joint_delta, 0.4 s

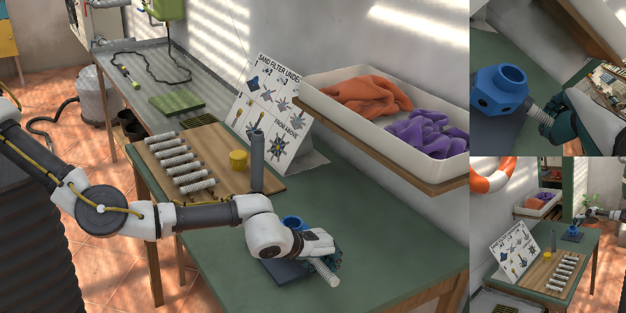R joints 24 49 52 64 -36 -28, 507 -672 67, 27 -9 -96, 94 -19 28, 18, tips 16 30 124, 21 63 126, 5 63 125, -12 63 121, -28 58 109. Torso joints 430. Base. Camera -145 -1118 832, 57 63 -53, 74 -67 -1

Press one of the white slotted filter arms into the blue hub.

R483499525483502528485t501521493i499485495m499494498r500498499l500500500 B500500500
